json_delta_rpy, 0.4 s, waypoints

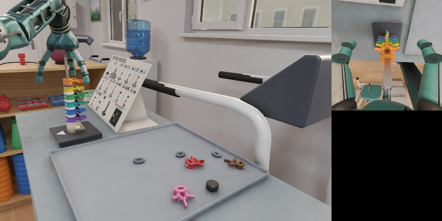R 443 393 1084, 1 0 -100, -47 -88 -1, 148, tips 0 -84 152, 73 42 152, -73 42 153. Base. Camera 272 -439 1231, 55 77 -31, 82 -57 4

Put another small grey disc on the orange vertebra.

{"arm": {"position": {"x": 38.0, "y": -60.6, "z": 45.1}, "rotation": {"roll": 0.0, "pitch": 0.2, "yaw": -1.3}, "thumb": {"thumb_x": 0.0, "thumb_y": -0.4, "thumb_z": -0.3}, "index": {"index_x": 0.1, "index_y": 0.0, "index_z": -0.1}, "middle": {"middle_x": -0.3, "middle_y": 0.3, "middle_z": -0.1}}}
